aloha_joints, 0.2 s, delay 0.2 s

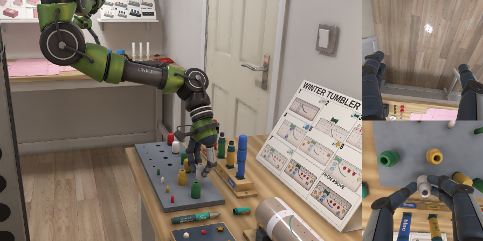R joints 7 -4 81 -39 -69 -95, 421 -320 46, -1 4 -100, -17 98 4, 16, tips 0 -16 144, 12 16 146, -12 17 146. L joints 65 32 64 -38 -110 -74, 253 741 238, 0 0 -100, -100 0 0, 126, tips 0 75 145, 12 -74 147, -12 -74 147. Torso joints 841. Base. Camera 22 -1178 519, 34 88 -33, 93 -36 2
[1.134, 0.551, 1.114, -0.669, -1.922, -1.288, 1.00, 0.000, 0.075, 0.145, 0.012, -0.074, 0.147, -0.012, -0.074, 0.147, 0.124, -0.078, 1.407, -0.672, -1.198, -1.656, 0.13, 0.000, -0.016, 0.144, 0.012, 0.016, 0.146, -0.012, 0.017, 0.146, 0.841, 0.000, 0.000, 0.000]

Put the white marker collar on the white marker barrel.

[1.134, 0.552, 1.114, -0.669, -1.922, -1.288, 1.00, 0.000, 0.075, 0.145, 0.012, -0.074, 0.147, -0.012, -0.074, 0.147, 0.125, -0.085, 1.433, -0.667, -1.213, -1.670, 0.01, 0.000, -0.005, 0.140, 0.012, 0.008, 0.144, -0.012, 0.007, 0.143, 0.842, 0.000, 0.000, 0.000]
